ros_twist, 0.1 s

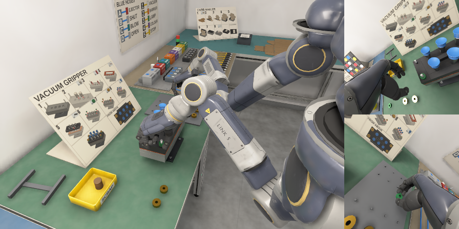R 529 -482 870, 0 0 -100, 100 7 0, 12, tips 15 33 125, 24 59 126, 7 60 125, -10 42 58, -21 42 52. L 427 -24 963, 1 0 -100, -98 -21 0, 34, tips 15 -23 125, 24 -71 125, 6 -72 126, -10 -40 66, -21 -39 60. Base. Camera 194 401 1411, 32 -75 -57, -92 -40 0

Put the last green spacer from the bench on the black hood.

right_twist: {linear: {x: -0.008, y: 0.055, z: 0.077}, angular: {x: 0.00, y: 0.00, z: 0.00}}
right_gripper: {position: 0.000}
right_thumb: {thumb_x: 0.000, thumb_y: 0.000, thumb_z: 0.000}
right_index: {index_x: 0.000, index_y: 0.000, index_z: 0.000}
right_middle: {middle_x: 0.000, middle_y: 0.000, middle_z: 0.000}
right_ring: {ring_x: 0.000, ring_y: 0.000, ring_z: 0.000}
right_little: {little_x: 0.000, little_y: 0.000, little_z: 0.000}
left_twist: {linear: {x: -0.035, y: 0.157, z: -0.059}, angular: {x: -0.01, y: -0.01, z: -0.20}}
left_gripper: {position: 0.034}
left_thumb: {thumb_x: 0.000, thumb_y: 0.000, thumb_z: 0.000}
left_index: {index_x: 0.000, index_y: 0.000, index_z: 0.000}
left_middle: {middle_x: 0.000, middle_y: 0.000, middle_z: 0.000}
left_ring: {ring_x: 0.000, ring_y: 0.000, ring_z: 0.000}
left_little: {little_x: 0.000, little_y: 0.000, little_z: 0.000}
cmd_vel: {linear: {x: 0.000, y: 0.000}, angular: {z: 0.00}}
